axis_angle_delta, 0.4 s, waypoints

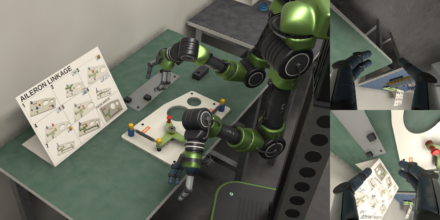R 555 -3 153, 39 18 -91, -73 66 -18, 59, tips 0 -39 145, 12 38 146, -12 38 146. L 341 503 141, 27 29 -92, -47 87 14, 60, tips 0 39 145, 12 -38 147, -12 -38 147. Base. Camera 196 1390 1270, 16 -73 -66, -97 -24 2

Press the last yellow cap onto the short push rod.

right position: -2.9 -11.1 -0.1; rotation: -0.18 0.12 -0.98 9.9; gripper: 6.0; thumb: 0.0 0.0 0.0; index: 0.0 0.0 0.0; middle: 0.0 0.0 0.0
left position: 0.0 0.0 0.0; rotation: 0.88 0.43 0.21 0.1; gripper: 6.0; thumb: 0.0 0.0 0.0; index: 0.0 0.1 0.0; middle: 0.0 0.0 0.0
base: 0.0 0.0 0.0
